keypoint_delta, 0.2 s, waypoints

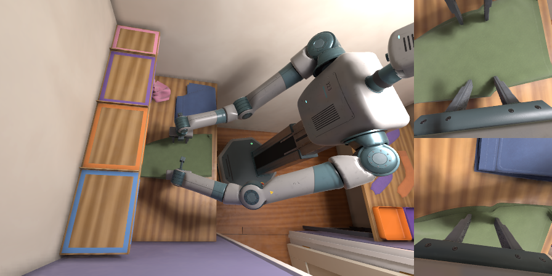R 36 1181 412, 0 100 0, 100 0 -1, 68. L 35 1180 212, 0 97 26, 100 0 -1, 63. Base. Camera 1202, 16 92 35, 98 -17 0

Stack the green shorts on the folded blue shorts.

R500501500507499499495499500 L500500501505501499496501499 B500500500
